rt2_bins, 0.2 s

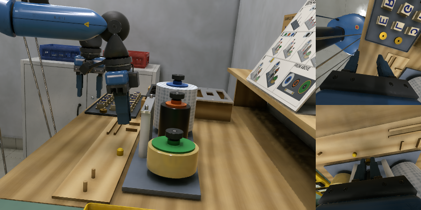R 409 -141 84, 17 0 -99, 0 100 0, 15. L 247 106 83, -1 1 -100, 99 10 -1, 52. Base. Camera 525 -860 303, -5 97 -24, 99 7 8

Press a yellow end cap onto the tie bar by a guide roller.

0 128 131 148 128 128 128 255 128 128 128 128 128 128 114 128 128 128
